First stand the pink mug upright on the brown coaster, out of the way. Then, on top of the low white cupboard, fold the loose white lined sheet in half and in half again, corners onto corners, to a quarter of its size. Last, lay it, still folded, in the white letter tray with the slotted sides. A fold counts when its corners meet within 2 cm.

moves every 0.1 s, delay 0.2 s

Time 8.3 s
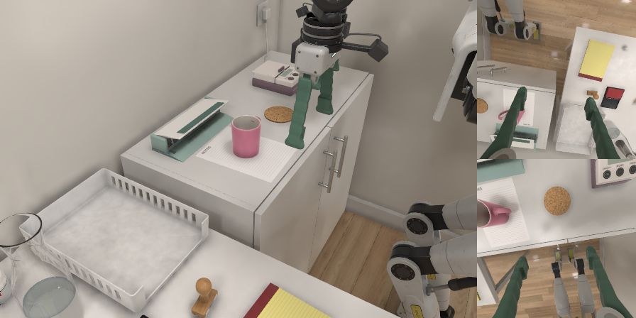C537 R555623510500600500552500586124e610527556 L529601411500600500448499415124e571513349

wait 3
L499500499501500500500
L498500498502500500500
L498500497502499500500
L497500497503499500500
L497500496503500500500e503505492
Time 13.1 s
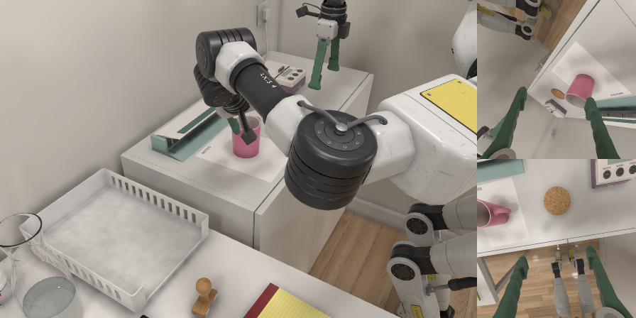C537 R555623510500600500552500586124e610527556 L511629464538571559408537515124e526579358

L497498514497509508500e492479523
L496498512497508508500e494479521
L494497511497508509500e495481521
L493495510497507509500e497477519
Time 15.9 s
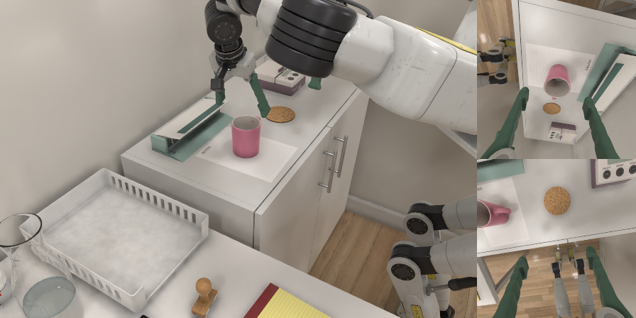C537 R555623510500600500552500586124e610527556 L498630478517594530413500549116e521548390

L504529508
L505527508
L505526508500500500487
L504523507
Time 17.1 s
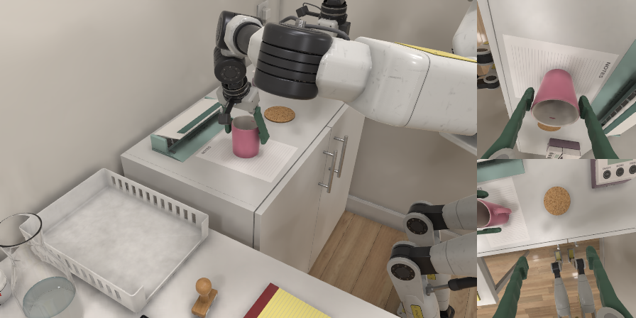C537 R555623510500600500552500586124e610527556 L501653485517594530413500549089e516561396

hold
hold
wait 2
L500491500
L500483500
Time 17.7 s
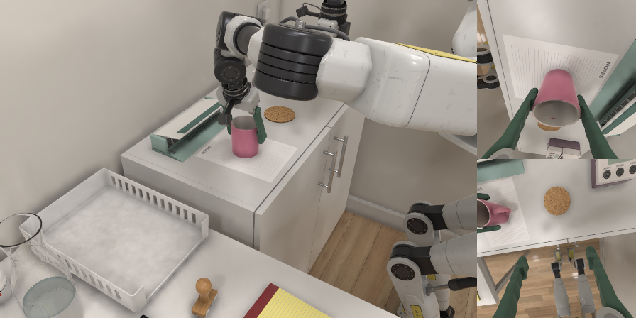C537 R555623510500600500552500586124e610527556 L501653485517594530413500549079e516561396

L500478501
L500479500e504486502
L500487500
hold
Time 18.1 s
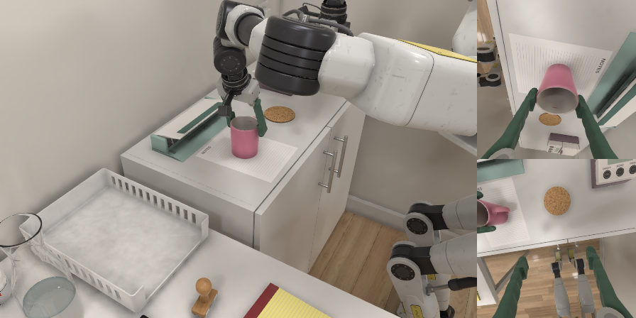C537 R555623510500600500552500586124e610527556 L501646485517594530413500549080e517558395

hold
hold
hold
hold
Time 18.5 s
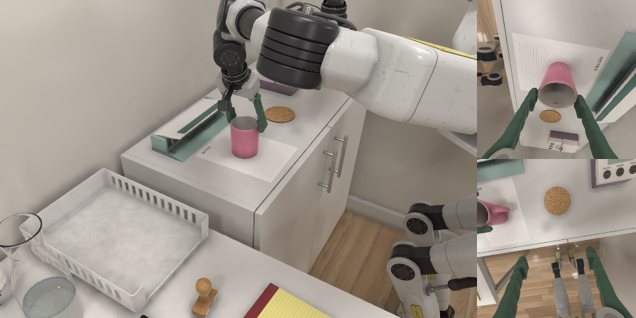C537 R555623510500600500552500586124e610527556 L501644485517594530413500549080e518556395

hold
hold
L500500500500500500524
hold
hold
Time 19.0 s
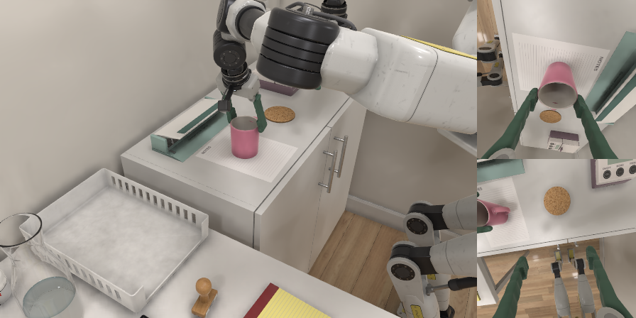C537 R555623510500600500552500586124e610527556 L501644485517594530413500549077e518556396

hold
hold
hold
L500501500
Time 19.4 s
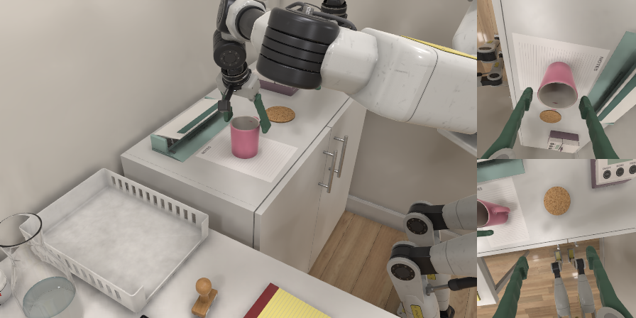C537 R555623510500600500552500586124e610527556 L501644485517594530413500549101e518556396

L499509500
L499519500
L499524499
L498522499
L499514499
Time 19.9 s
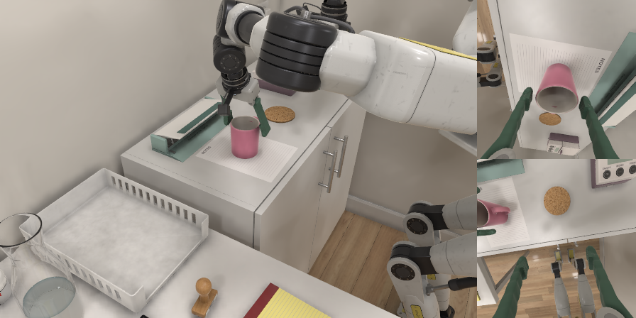C537 R555623510500600500552500586124e610527556 L501648485517594530413500549101e517558396

hold
L500500500
L499499500500500500461
hold
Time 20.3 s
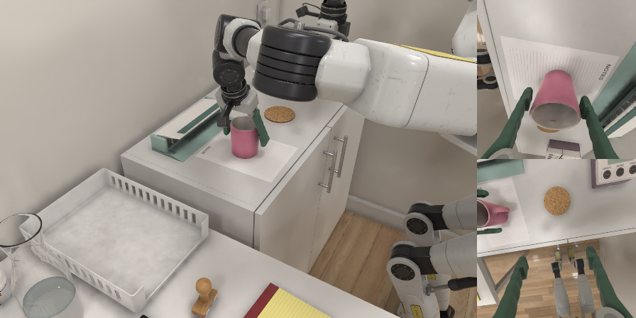C537 R555623510500600500552500586124e610527556 L501655485517594530413500549101e516562396

L500500500
hold
hold
hold
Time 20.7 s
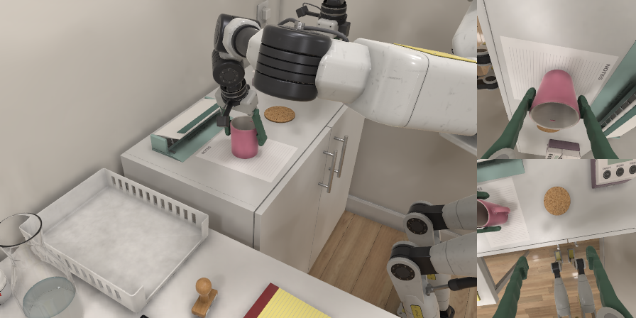C537 R555623510500600500552500586124e610527556 L501654485517594530413500549082e516561396

hold
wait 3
L500491500
L500481500
L500476501
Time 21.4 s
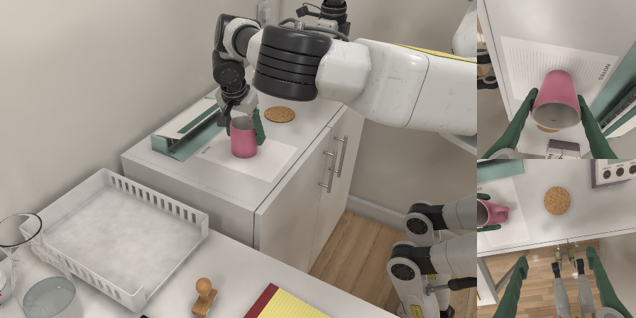C537 R555623510500600500552500586124e610527556 L501654485517594530413500549078e516561396

L501477500e504486501
L500485500
L500494500
hold
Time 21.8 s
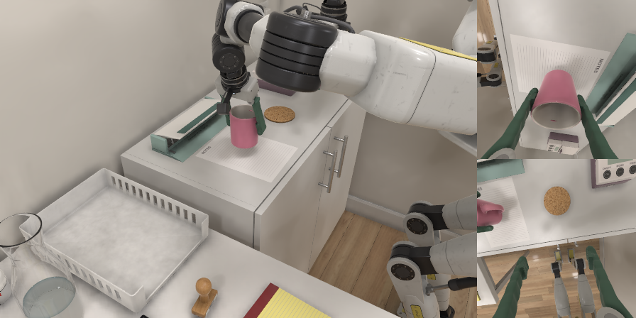C537 R555623510500600500552500586124e610527556 L501645485517594530413500549078e517557395

hold
L510499518
L521500535
L525500543
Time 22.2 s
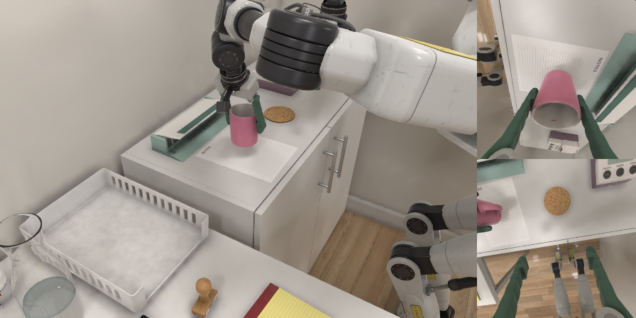C537 R555623510500600500552500586124e610527556 L501645486517594530413500549078e517556396

R500500501 L524499542e502497535
L524499541
L524499540
L524499541
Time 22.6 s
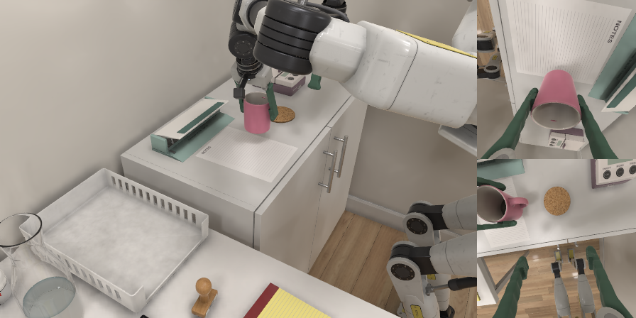C537 R555623510500600500552500586124e610527556 L511645504517594529413501549078e517556409

L524499542
L524500541e510499538
L523500539e511498536
L519502532
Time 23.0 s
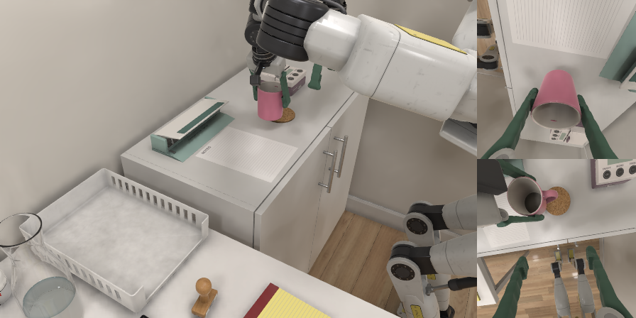C537 R555623510500600500552500586124e610527556 L522645522517594529413501549078e519557425

L513507523
L507514511
L502516503
L499510500
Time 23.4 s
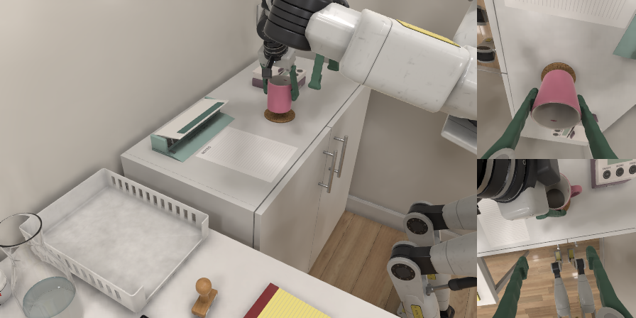C537 R555623510500600500552500586124e610527556 L529648535517594530413501549078e523558439

hold
hold
hold
hold
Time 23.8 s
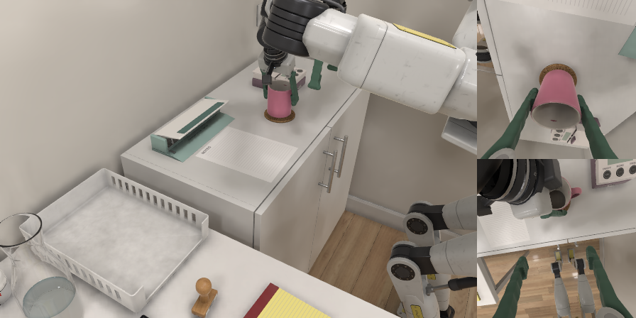C537 R555623510500600500552500586124e610527556 L529652535517594530413500549078e522561440

L500501500
L500503500
L501504500
L500503500
L500503499
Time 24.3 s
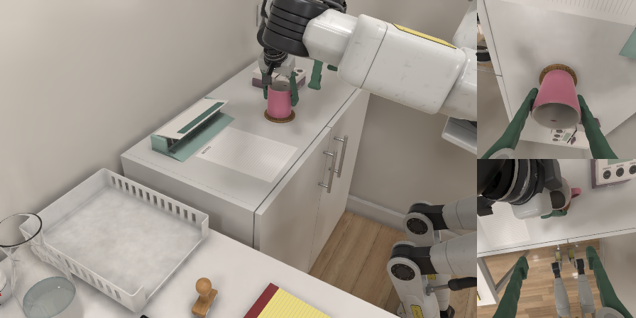C537 R555623510500600500552500586124e610527556 L529652535517594530413500549078e522561440

L500499500
hold
hold
hold
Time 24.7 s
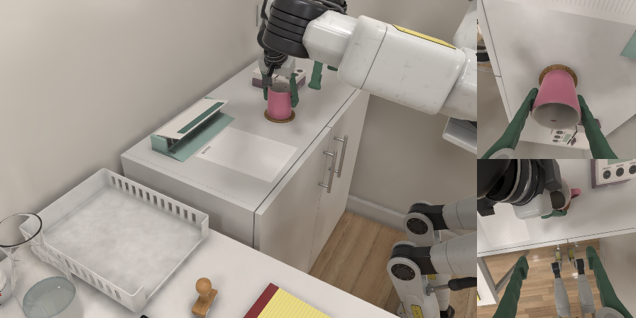C537 R555623510500600500552500586124e610527556 L529653535517594530413500549078e522562440

hold
hold
L500500500500500500524
hold
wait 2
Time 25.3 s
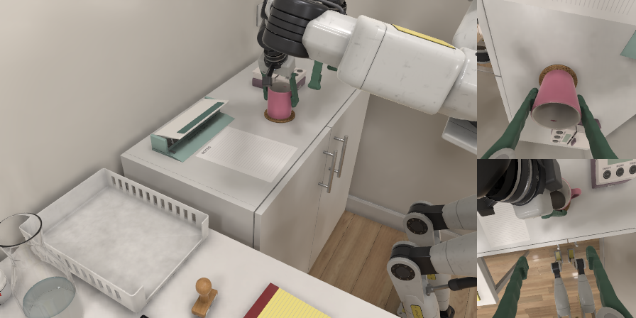C537 R555623510500600500552500586124e610527556 L529653535517594530413500549078e522562440

hold
hold
L500500499500500500504
hold
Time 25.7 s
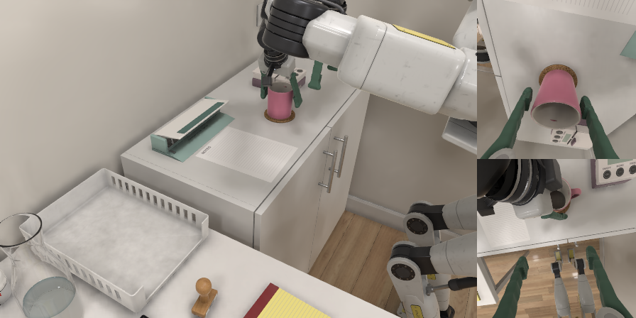C537 R555623510500600500552500586124e610527556 L529653535517594530413500549102e522562440

L498498496
L492492486
L486487476
L482485469
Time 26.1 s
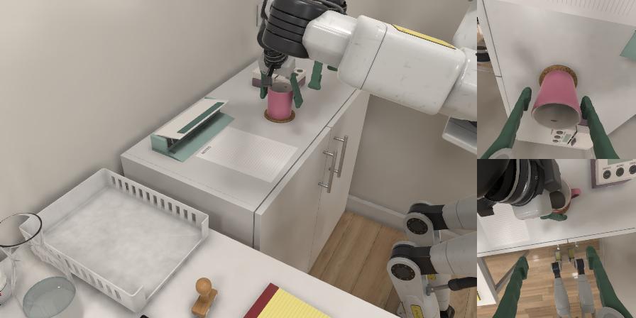C537 R555623510500600500552500586124e610527556 L529653534517594530413500549106e522562439

L481488465498500501493
L479495461494500503500e498486479
L478502458491500504488e501485486
L477507457490500505500
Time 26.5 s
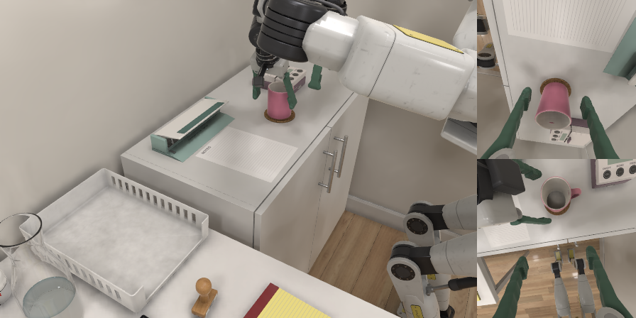C537 R555623510500600500552500586124e610527556 L521647522516594529413500549105e519558427

L477509456489500506493
L477509456489500506500
L477509456489500506493
L477509456489500506500e501492492
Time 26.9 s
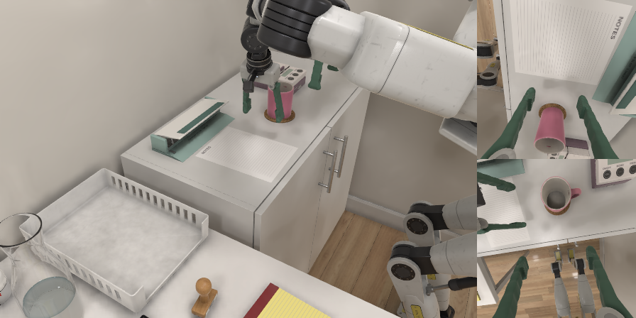C537 R555623510500600500552500586124e610527556 L512649503509598516413500549087e519554421

L480507461491500506500e502492494
L489503478495500504500
hold
L500500500
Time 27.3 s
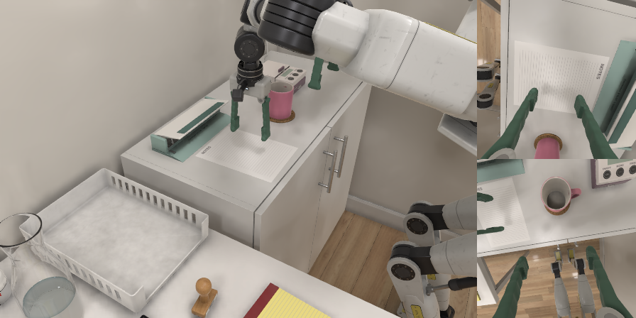C537 R555623510500600500552500586124e610527556 L503653484501600502413500549080e519551417

L500501501499500500500
hold
hold
L500509500
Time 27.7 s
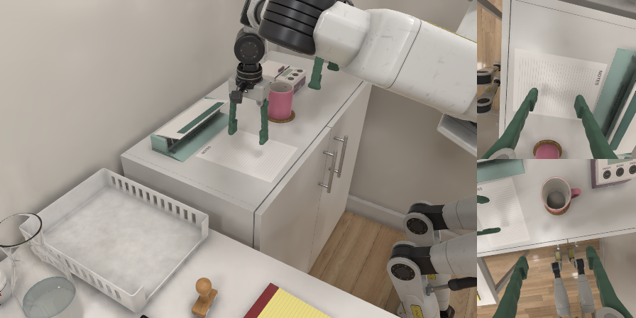C537 R555623510500600500552500586124e610527556 L502653483500600500413500549080e519551417

L499519500
L499523500500499500500
L499521500
L500513500
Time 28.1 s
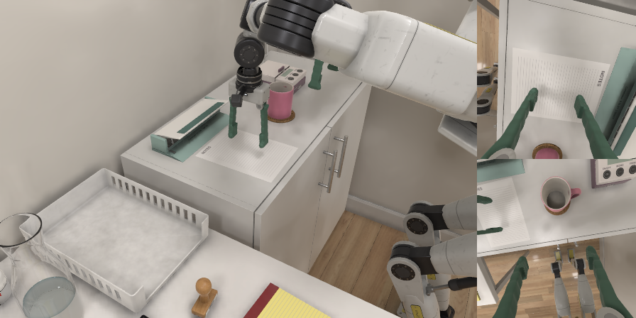C537 R555623510500600500552500586124e610527556 L502657483500600500413500549080e519553417

hold
hold
L500500500
L500502500
